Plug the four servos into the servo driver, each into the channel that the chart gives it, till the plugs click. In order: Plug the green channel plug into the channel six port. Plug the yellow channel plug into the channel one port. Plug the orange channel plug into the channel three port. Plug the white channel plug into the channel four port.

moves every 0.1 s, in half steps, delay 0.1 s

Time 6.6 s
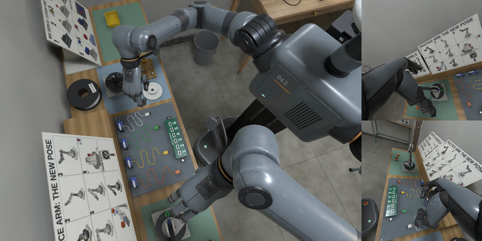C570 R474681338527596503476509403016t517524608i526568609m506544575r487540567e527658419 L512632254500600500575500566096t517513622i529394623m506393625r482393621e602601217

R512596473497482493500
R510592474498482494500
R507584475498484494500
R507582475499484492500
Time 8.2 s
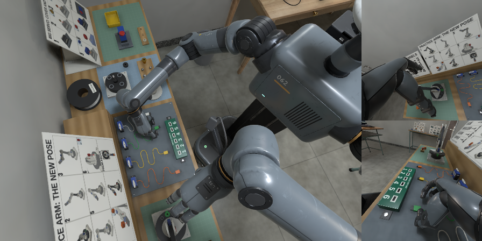C570 R480742325542590512516506401016t517524608i526568609m506544575r487540567e521676396 L512632254500600500575500566096t517513622i529394623m506393625r482393621e602601217

R500506500
hold
hold
R502508504
R501518506499504503500
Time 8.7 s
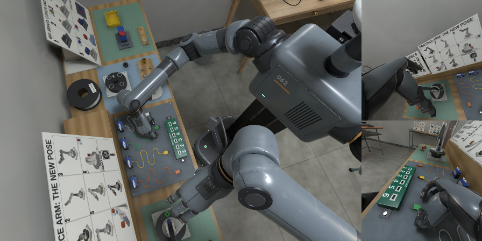C570 R480743325541590512515506401016t517524608i526568609m506544575r487540567e521677395 L512632254500600500575500566096t517513622i529394623m506393625r482393621e602601217

R502520506
R502516504
R500510500
R499504498
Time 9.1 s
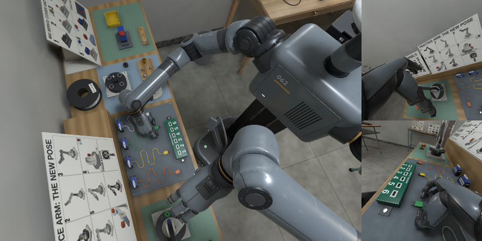C570 R480747326541591511514506401016t517524608i526568609m506544575r487540567e522677395 L512632254500600500575500566096t517513622i529394623m506393625r482393621e602601217

hold
Rt500503500i500498500
Rt500505500i500495500
R500502500
